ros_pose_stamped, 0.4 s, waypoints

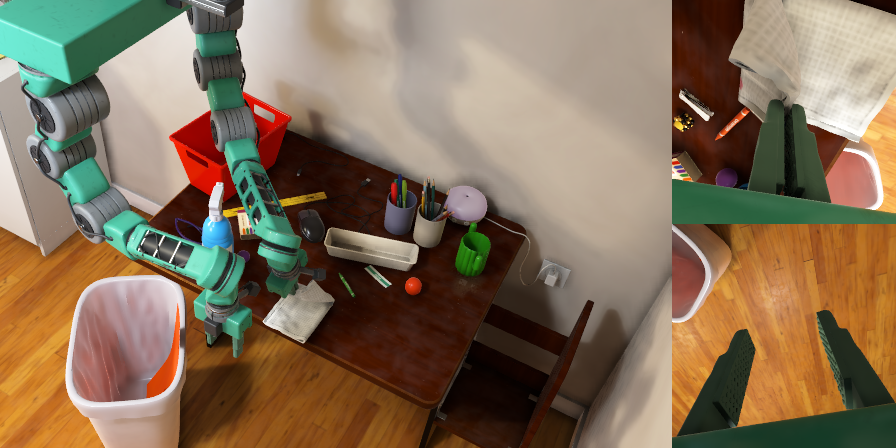R 397 -302 899, 0 0 -100, 100 1 0, 55. L 403 -30 810, -1 30 -95, 2 -95 -30, 4. Base. Camera 963 -1022 2184, -30 64 -70, 87 49 7
right_pose: {position: {x: 0.3973, y: -0.3020, z: 0.8987}, orientation: {x: 0.705, y: 0.710, z: -0.001, w: 0.001}}
right_gripper: {position: 0.0551}
left_pose: {position: {x: 0.4029, y: -0.0302, z: 0.8100}, orientation: {x: -0.988, y: -0.013, z: 0.004, w: 0.154}}
left_gripper: {position: 0.0037}
base: {forward: 0.0000, left: 0.0000, turn_left: 0.000}

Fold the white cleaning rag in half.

right_pose: {position: {x: 0.3970, y: -0.3016, z: 0.8982}, orientation: {x: 0.705, y: 0.710, z: 0.000, w: 0.000}}
left_pose: {position: {x: 0.4037, y: -0.0680, z: 0.7865}, orientation: {x: -0.982, y: -0.013, z: 0.004, w: 0.189}}
left_gripper: {position: 0.0000}
base: {forward: 0.0005, left: 0.0001, turn_left: 0.000}
